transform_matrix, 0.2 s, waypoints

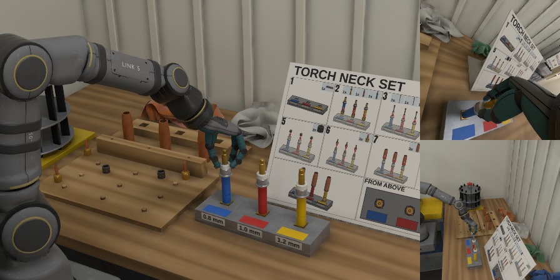R 456 -160 125, -1 0 -100, 70 -71 0, 17, tips 12 23 105, 18 53 106, 3 53 105. Base. Camera -610 -789 792, 76 47 -45, 51 -86 -5
matrix: 0.709 0.705 -0.006 0.456 0.705 -0.709 0.000 -0.160 -0.005 -0.004 -1.000 0.125; gripper: 0.017; thumb: 0.012 0.023 0.105; index: 0.018 0.053 0.106; middle: 0.003 0.053 0.105
base: 0.000 0.000 0.000

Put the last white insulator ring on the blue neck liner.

matrix: 0.709 0.705 -0.007 0.456 0.705 -0.709 0.000 -0.160 -0.005 -0.004 -1.000 0.125; gripper: 0.020; thumb: 0.012 0.021 0.105; index: 0.018 0.055 0.106; middle: 0.003 0.055 0.105
